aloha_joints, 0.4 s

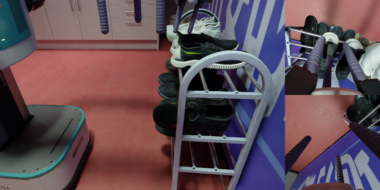R joints 158 5 5 89 16 -82 29, 620 -240 853, 0 0 -100, 0 100 0, 116. L joints 116 -5 29 33 19 -118 87, 744 81 762, -20 1 -98, -46 88 10, 56. Torso joints 417. Camera 689 -682 955, -11 83 -54, 99 11 -3
[2.016, -0.079, 0.500, 0.581, 0.337, -2.063, 1.526, 0.49, 2.753, 0.091, 0.092, 1.545, 0.286, -1.439, 0.509, 1.00, 0.417]

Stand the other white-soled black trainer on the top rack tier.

[2.241, 0.009, 0.493, 0.952, 0.229, -1.823, 1.459, 0.72, 2.752, 0.091, 0.092, 1.544, 0.286, -1.440, 0.509, 1.00, 0.417]
